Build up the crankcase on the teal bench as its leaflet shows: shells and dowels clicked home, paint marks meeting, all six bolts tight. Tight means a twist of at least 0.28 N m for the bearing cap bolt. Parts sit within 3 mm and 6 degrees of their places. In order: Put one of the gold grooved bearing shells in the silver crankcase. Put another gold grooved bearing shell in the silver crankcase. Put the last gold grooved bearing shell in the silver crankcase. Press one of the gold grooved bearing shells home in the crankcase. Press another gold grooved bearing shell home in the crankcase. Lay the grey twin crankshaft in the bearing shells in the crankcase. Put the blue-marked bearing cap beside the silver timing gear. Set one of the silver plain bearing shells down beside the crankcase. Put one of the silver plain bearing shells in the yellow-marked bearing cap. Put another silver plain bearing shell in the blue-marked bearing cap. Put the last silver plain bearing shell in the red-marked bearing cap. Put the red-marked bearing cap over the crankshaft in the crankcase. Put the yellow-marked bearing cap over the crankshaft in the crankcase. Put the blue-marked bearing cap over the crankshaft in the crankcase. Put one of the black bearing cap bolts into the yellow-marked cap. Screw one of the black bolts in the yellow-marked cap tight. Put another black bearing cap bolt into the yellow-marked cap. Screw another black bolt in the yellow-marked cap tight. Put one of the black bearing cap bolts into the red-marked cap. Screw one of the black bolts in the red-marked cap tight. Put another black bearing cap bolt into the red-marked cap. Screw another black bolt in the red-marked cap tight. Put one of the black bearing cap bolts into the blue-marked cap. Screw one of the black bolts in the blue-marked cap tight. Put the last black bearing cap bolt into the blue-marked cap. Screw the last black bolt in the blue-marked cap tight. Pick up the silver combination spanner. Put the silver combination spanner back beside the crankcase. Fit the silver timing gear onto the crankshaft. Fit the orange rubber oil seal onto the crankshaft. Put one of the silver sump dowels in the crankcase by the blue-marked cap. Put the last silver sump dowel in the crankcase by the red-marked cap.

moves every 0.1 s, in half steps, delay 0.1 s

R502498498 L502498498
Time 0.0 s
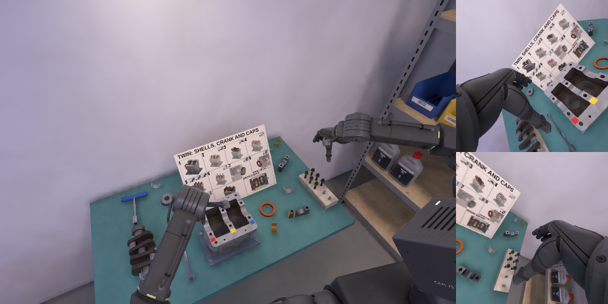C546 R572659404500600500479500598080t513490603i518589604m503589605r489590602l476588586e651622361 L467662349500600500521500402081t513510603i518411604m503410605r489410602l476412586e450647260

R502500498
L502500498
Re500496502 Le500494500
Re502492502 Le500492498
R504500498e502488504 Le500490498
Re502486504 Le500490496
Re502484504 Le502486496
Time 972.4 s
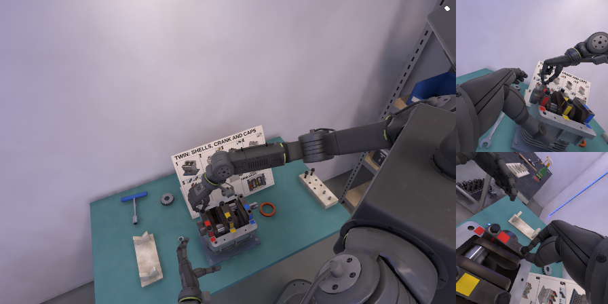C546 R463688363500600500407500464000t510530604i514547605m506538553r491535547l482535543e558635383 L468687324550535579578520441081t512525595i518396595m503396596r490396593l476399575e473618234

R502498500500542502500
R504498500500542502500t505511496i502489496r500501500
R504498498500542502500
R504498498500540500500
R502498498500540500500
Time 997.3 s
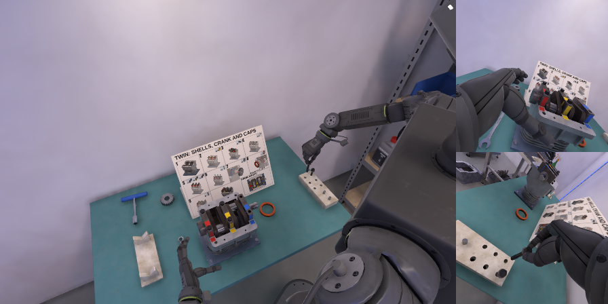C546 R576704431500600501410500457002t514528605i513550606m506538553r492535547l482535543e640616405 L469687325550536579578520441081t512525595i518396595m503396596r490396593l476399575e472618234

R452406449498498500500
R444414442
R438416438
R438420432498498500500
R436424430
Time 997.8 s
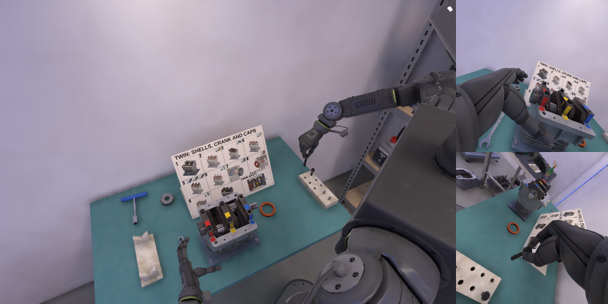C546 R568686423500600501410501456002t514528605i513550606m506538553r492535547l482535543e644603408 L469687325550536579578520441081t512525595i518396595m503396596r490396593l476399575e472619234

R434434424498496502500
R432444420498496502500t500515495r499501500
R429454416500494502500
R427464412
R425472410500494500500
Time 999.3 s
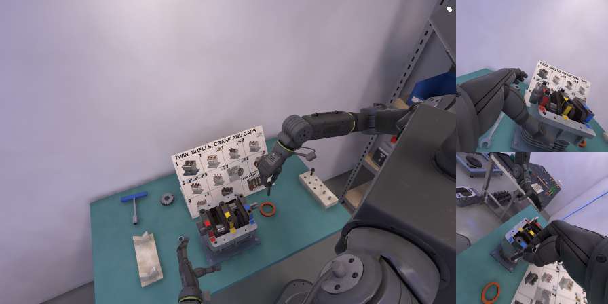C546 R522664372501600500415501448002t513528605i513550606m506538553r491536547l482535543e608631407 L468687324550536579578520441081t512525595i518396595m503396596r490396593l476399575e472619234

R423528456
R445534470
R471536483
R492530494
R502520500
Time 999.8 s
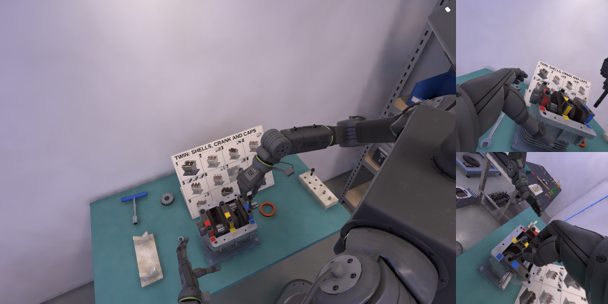C546 R505668362500600500415500447002t513528605i513550606m506538553r491536547l482535543e592638401 L468687324550535579578520441081t512525595i518396595m503396596r490396593l476399575e472618234

hold
hold
hold
hold
hold
hold
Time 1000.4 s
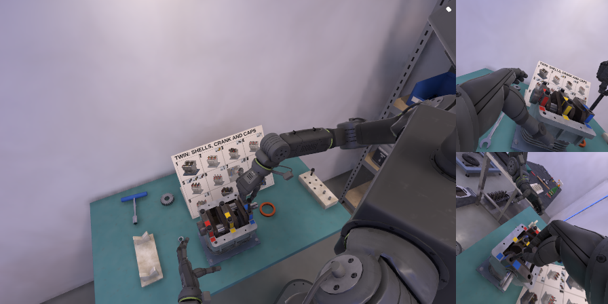C546 R505672361500600500415500447002t513528605i513550606m506538553r491536547l482535543e593639400 L468687324550535579578520441081t512525595i518396595m503396596r490396593l476399575e473619234

hold
R504498502
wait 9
R506500500500500502500
R508504500498500504500
R508506502
R506506502
R504506500
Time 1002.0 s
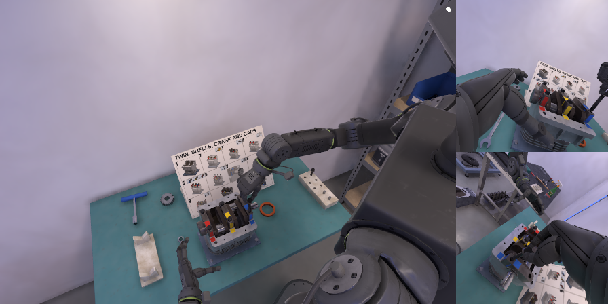C546 R505672362498600499415498447002t513528605i513550606m506538553r491536547l482535543e594639400 L468687324550535579578520441081t512525595i518396595m503396596r490396593l476399575e472618234

R502506500
R502506500
R502506500
R502508500
R502510500
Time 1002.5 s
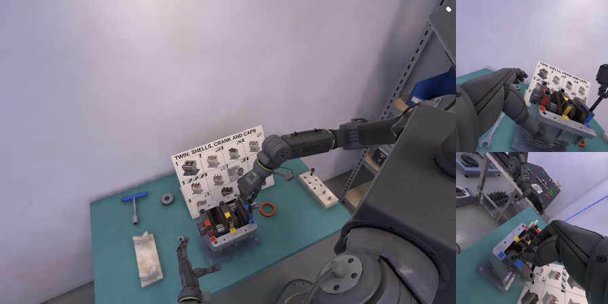C546 R505674362498600499415498447002t513528605i513550606m506538553r491536547l482535543e595639400 L468687324550535579578520441081t512525595i518396595m503396596r490396593l476399575e472618234

R504512500
R504514500
R504514500
R502514500
R502514500
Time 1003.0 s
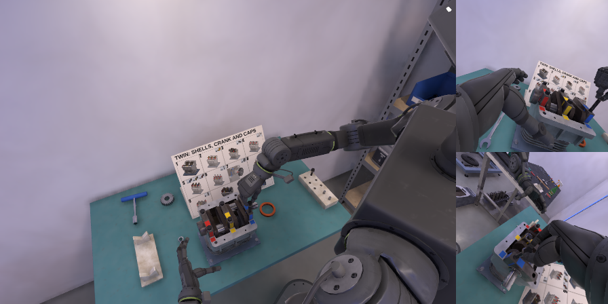C546 R506677362498600499415498447002t513528605i513550606m506538553r491536547l482535543e595640399 L468687324550535579578520441081t512525595i518396595m503396596r490396593l476399575e472618234

R502514500500500502500
R504514500
R504514502
R504512502
R502512500
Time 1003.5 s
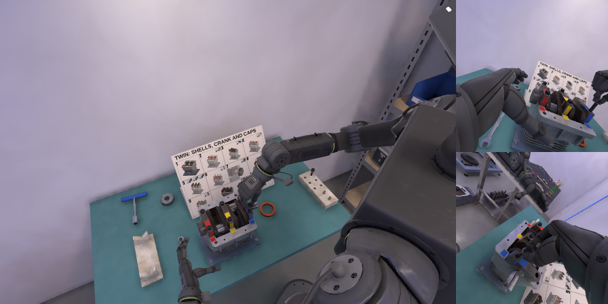C546 R505679362497600499415497447002t513528605i513550606m506538553r491536547l482535543e596641398 L468687324550535579578520441081t512525595i518396595m503396596r490396593l476399575e472618234

R502512498
R502510498
R504510498
R504508500
R504508500
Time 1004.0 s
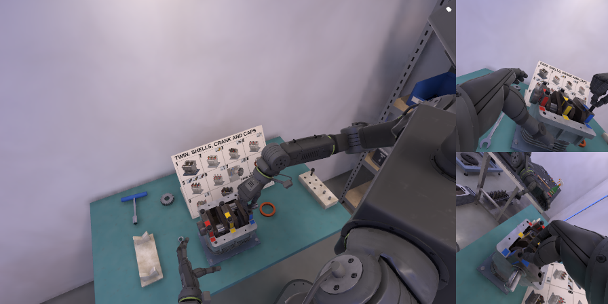C546 R505682362497600499415497447002t513528605i513550606m506538553r491536547l482535543e596641398 L468687324550535579578520441081t512525595i518396595m503396596r490396593l476399575e472618234

R504508500
R502508500
R502510500500500498500
R502510500
R502510500502500496500
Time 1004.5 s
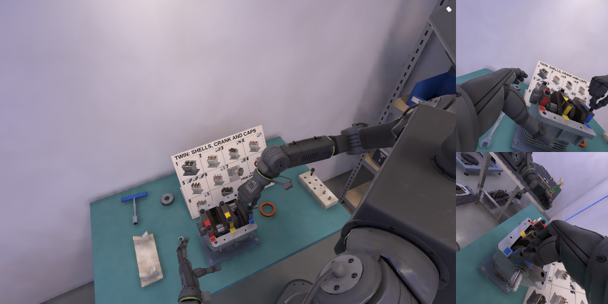C546 R506684362497600499415497447002t513528605i513550606m506538553r491536547l482535543e596642397 L468687324550535579578520441081t512525595i518396595m503396596r490396593l476399575e472618234

R502508500
R502508502
R502508500
R502508500
R502498500
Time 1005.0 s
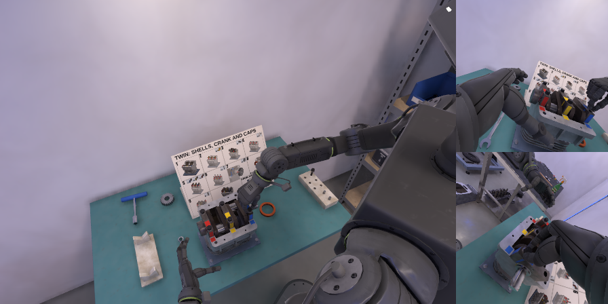C546 R505687362500600500415500447003t513528605i513549606m506538553r491536547l482535543e596642397 L468687324550535579578520441081t512525595i518396595m503396596r490396593l476399575e472618234

hold
hold
hold
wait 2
Rt501511497i502490497
Rt501503499i501497499m500500501r500500501l500500501
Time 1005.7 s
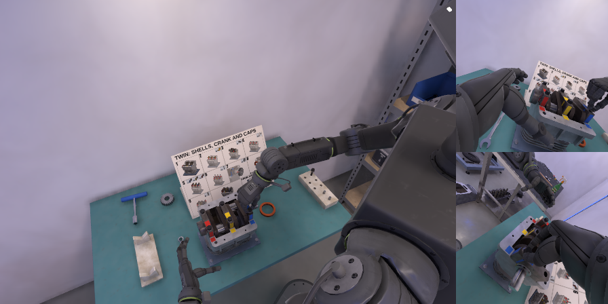C546 R505686362500600500415500447003t513528605i513549606m506538553r491536547l482535543e595642397 L468687324550535579578520441081t512525595i518396595m503396596r490396593l476399575e472619234

Rt500496500i500504500m500500502r500499502
Rt498496500i501504500l500499502
Rt494498500i504502500m500500502r500500502
Rt491501500i508499500m500500502
Rt490504500i509496500l501500501
Rt494506500i506495500m500500502r500500501l501500501
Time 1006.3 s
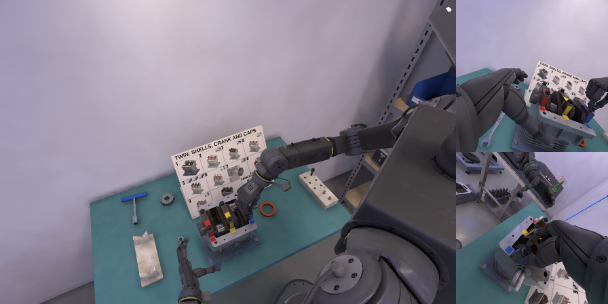C546 R505686362500600500415500447008t508525605i518553606m506538555r491535550l481534545e595642397 L468687324550535579578520441081t512525595i518396595m503396596r490396593l476399575e472619234

Rt500508500i500493499
Rt507510499i496490498r500499501l500500501
Rt509510498i495489497
Rt509506499i496492497r500500501
hold
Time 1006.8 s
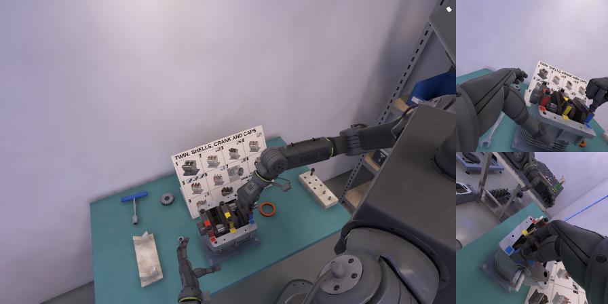C546 R505686362500600500415500447000t505532605i522546606m506538557r491535551l482534546e595642397 L468687324550535579578520441081t512525595i518396595m503396596r490396593l476399575e472618234

R504500502t509506499i496492497m500500501
Rt509507498i496492497
Rt509507497i495491496
Rt509508497
Ri496490496
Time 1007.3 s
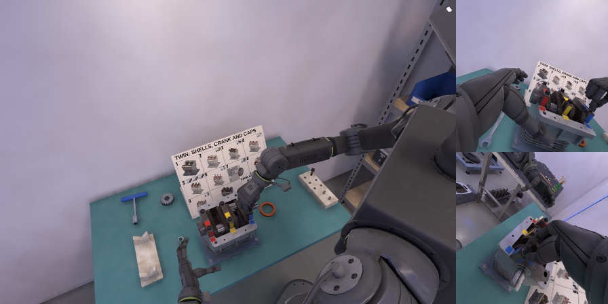C546 R505687362500600500415500447001t508529605i517549606m506538558r491535552l482534546e596642397 L468687324550535579578520441081t512525595i518396595m503396596r490396593l476399575e473618234

hold
Rt506511496l500500501
Rt502499500i500501500
Rt502496500i500504500
Rt501496500
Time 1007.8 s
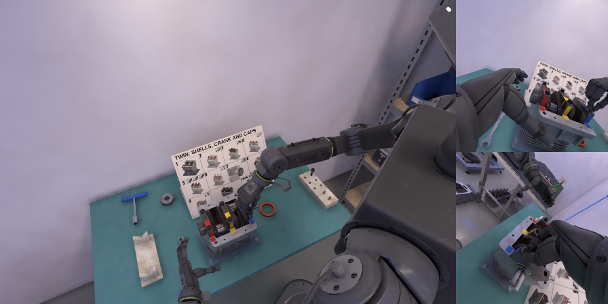C546 R505687362500600500415500447004t513528605i513550606m506538558r491535552l482534547e596642397 L468687324550535579578520441081t512525595i518396595m503396596r490396593l476399575e472619234

Rt497497499i503502499
Rt492500500i507500500
Rt489503500i510497500
Rt490505500i508495500
Rt497507499i503493499
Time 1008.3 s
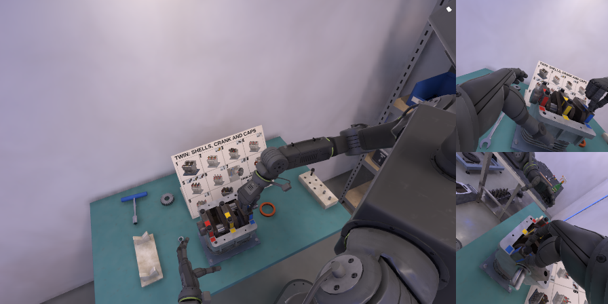C546 R506687362500600500415500447007t505526605i522552606m506538558r491535552l482534547e596642397 L468687324550535579578520441081t512525595i518396595m503396596r490396593l476399575e472618234

Rt504509499i497491498
Rt509511498i495489497
Rt509506500i495491498
Rt508505499
Ri496492497
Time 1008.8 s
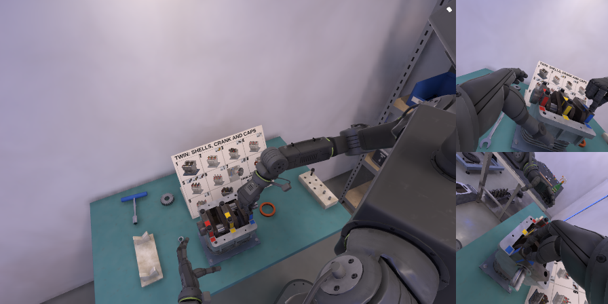C546 R505687362500600500415500447000t505532605i522547606m506538558r491535552l482534547e596642397 L468687324550535579578520441081t512525595i518396595m503396596r490396593l476399575e472618234

Rt508507498i496492496
Ri496491496
Rt508508497i496491496
Rt508509497i497490496
Ri498489496
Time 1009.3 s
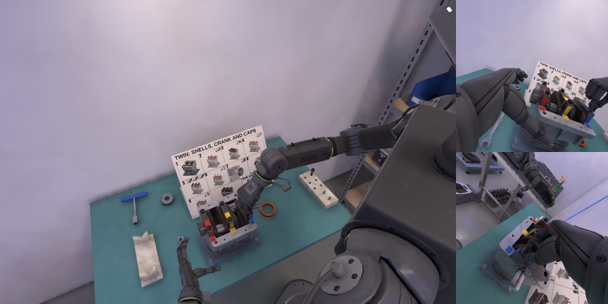C546 R505687362500600500415500447002t509529605i516550606m506538558r491535552l482534547e596642397 L468687324550535579578520441081t512525595i518396595m503396596r490396593l476399575e472619234

hold
Rt503500500i499500500
Rt502497500i498502500
Rt502495499i499504499
Rt499496499i501503499
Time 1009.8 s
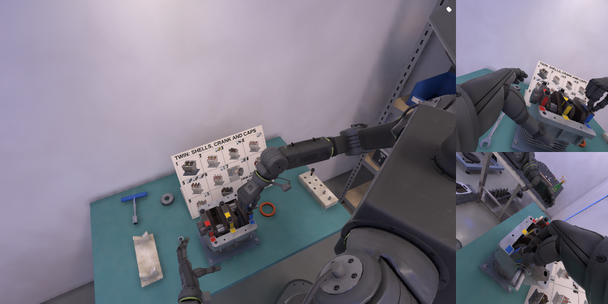C546 R505687362500600500415500447006t514526605i513552606m506538558r491535552l482534547e596642397 L468687324550535579578520441081t512525595i518396595m503396596r490396593l476399575e472619234

Rt494499500i506501500
Rt490502500i509498500
Rt489505500i509495500
Rt494506500i505494500
Rt501508500i499492499
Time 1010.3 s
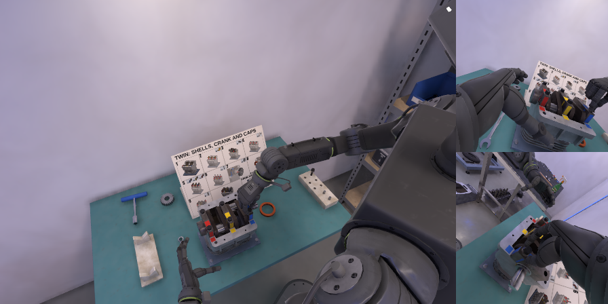C546 R506687362500600500415500447005t503527605i523551606m506538558r491535552l482534547e596642397 L468687324550535579578520441081t512525595i518396595m503396596r490396593l476399575e472618234

Rt507510499i495489498
Rt509510498i495489496
Rt509506499i496491497
Ri496492497
hold
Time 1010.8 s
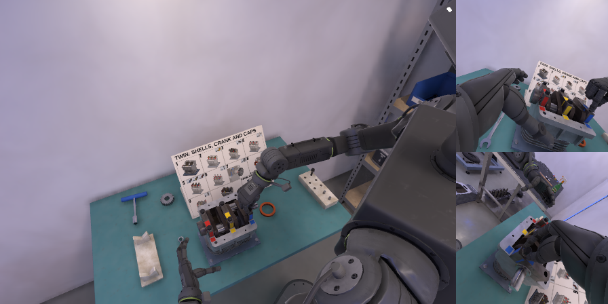C546 R505687362500600500415500447000t506532605i521548606m506538558r491535552l482534547e596642397 L468687324550535579578520441081t512525595i518396595m503396596r490396593l476399575e472619234

Rt508507498i496491496
Rt508508497i496490496
Rt508509497
Ri497489496
Rt507510496
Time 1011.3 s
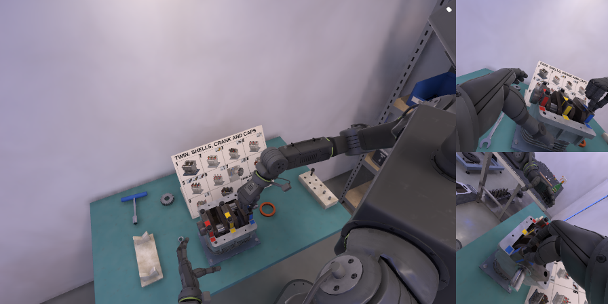C546 R505687362500600500415500447002t511529605i516550606m506538558r491535552l482534547e596642397 L468687324550535579578520441081t512525595i518396595m503396596r490396593l476399575e472619234

hold
Rt502498499i500501499
Rt501495500i500504500
Rt499496500
Rt495498500i504502500
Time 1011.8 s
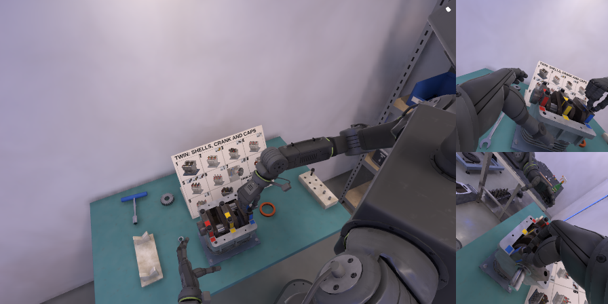C546 R505687362500600500415500447007t515525605i513552606m506538558r491535552l482534547e596642397 L468687324550535579578520441081t512525595i518396595m503396596r490396593l476399575e472618234

Rt491501500i508499500
R502500500t489504500i510496500
Rt492506500i507495500
Rt499507500i502493499
Rt505509499i496491498
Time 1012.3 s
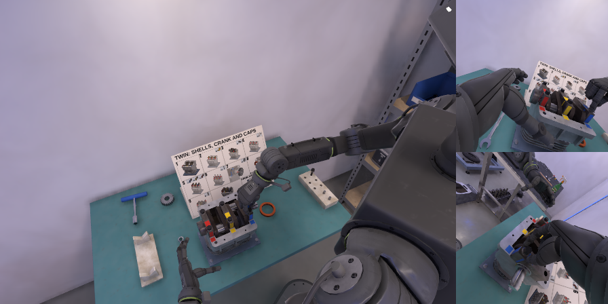C546 R505687362500600500415500447003t503528605i524549606m506538558r491535552l482534547e596642397 L468687324550535579578520441081t512525595i518396595m503396596r490396593l476399575e472619234

Rt508510499i494489497
Rt508506499i495491497
Rt508505499i496492497
hold
Rt508507498
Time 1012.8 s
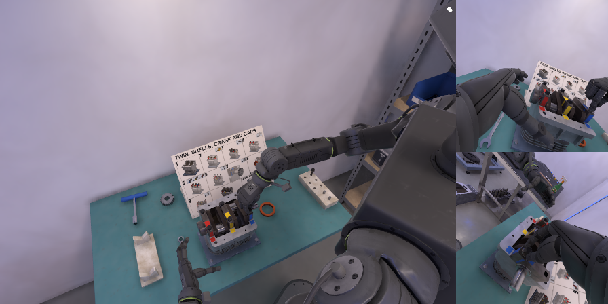C546 R505687362500600500415500447000t507531605i520548606m506538558r491535552l482534547e596642397 L468687324550535579578520441081t512525595i518396595m503396596r490396593l476399575e472619234

Rt508508497i497491496
Rt508509497
Rt508509497i497490496
Ri497489496
hold
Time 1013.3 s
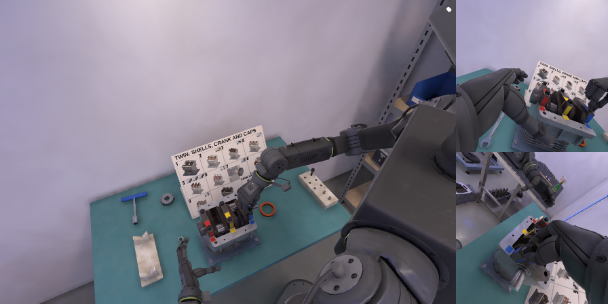C546 R505687362500600500415500447002t511529605i516550606m506538558r491535552l482534547e596642397 L468687324550535579578520441081t512525595i518396595m503396596r490396593l476399575e472619234

Rt503499500i498500500
Rt502496500i500503500
Ri499504500
Rt498497499i502503499
Rt493499500i507500500
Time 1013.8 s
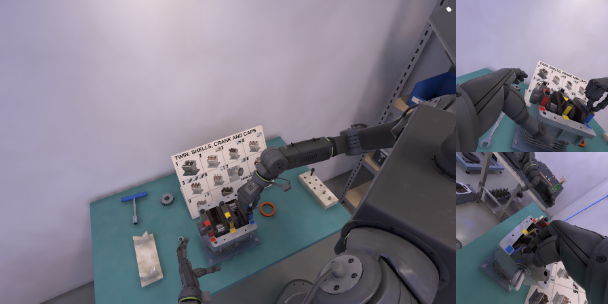C546 R505687362500600500415500447008t514525605i513553606m506538558r491535552l482534547e596642397 L468687324550535579578520441081t512525595i518396595m503396596r490396593l476399575e472618234

Rt489503500i510497500
Rt489505500i509495500
Rt496507499i504494499
Rt503509499i498492498
Rt508510498i495489497
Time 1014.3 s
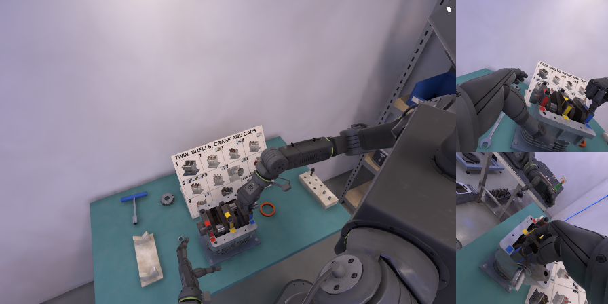C546 R505687362500600500415500447002t502528605i524549606m506538558r491535552l482534547e596642397 L468687324550535579578520441081t512525595i518396595m503396596r490396593l476399575e472619234

Rt509507500i495491498
hold
Rt508505499i496492497
Rt508507498
Rt508507497i496491496
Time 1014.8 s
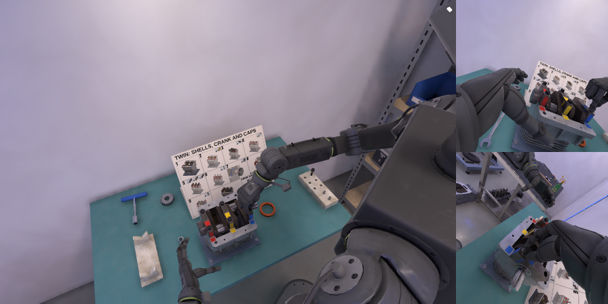C546 R505687362500600500415500447000t507531605i520548606m506538558r491535552l482534547e596642397 L468687324550535579578520441081t512525595i518396595m503396596r490396593l476399575e472619234

Rt508508497i496491496
Rt508509497i496490496
Rt508510497
hold
Rt503500500i498499500
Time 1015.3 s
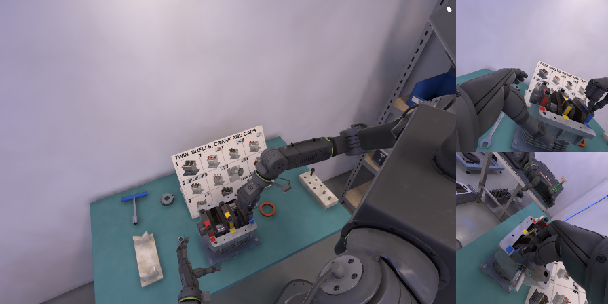C546 R505687362500600500415500447003t512528605i514550606m506538558r491535552l482534547e596642397 L468687324550535579578520441081t512525595i518396595m503396596r490396593l476399575e472619234

Rt502498500i499502500
Rt502495499i499504499
Rt500496499i501503499
Rt495498500i505501500
Rt490502500i508498500
